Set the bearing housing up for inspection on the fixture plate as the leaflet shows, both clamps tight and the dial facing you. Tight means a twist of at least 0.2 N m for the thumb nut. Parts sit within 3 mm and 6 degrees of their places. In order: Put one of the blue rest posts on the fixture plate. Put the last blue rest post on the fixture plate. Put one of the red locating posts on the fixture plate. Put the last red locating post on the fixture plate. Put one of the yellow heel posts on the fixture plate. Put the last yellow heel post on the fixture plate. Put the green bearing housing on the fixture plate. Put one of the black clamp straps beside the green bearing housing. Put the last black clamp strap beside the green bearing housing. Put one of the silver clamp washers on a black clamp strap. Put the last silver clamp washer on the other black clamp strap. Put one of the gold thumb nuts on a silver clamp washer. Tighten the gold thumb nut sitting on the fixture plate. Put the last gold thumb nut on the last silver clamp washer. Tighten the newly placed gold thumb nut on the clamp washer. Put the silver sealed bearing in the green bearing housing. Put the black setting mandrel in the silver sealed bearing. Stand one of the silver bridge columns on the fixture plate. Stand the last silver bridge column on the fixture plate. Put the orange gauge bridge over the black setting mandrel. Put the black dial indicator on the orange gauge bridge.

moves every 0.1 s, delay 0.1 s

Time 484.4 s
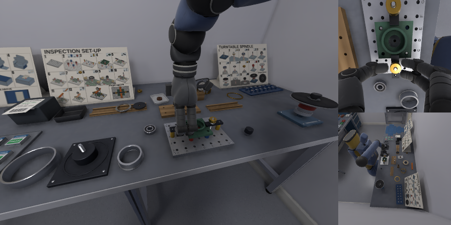C534 R509564324501600501515501401027t500474658i515524660m485524660e618458312 E497534

R498499499500481500500
R498498498500481500500
R498499499500481500500
R498499499500482500500
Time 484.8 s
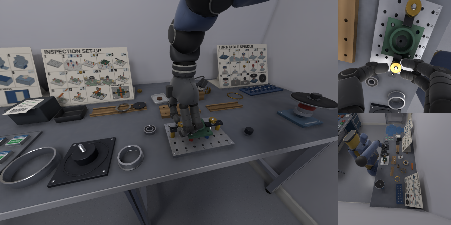C534 R509564324500600501539500408027t500474658i515524660m485524660e618457311 E497534

R498499499500488500500
R499499499
hold
hold
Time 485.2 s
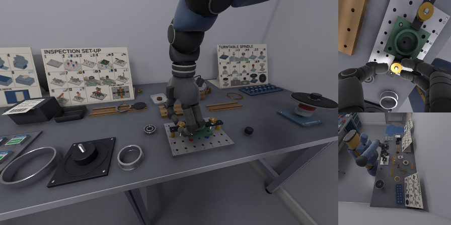C534 R509564324500600500555500416027t500474658i515524660m485524660e617457312 E497534

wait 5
R500499499
R501499498t500503500i500496500m500496500e502499497
Rt500504500i500495500
Rt500504500i500495500m500495500
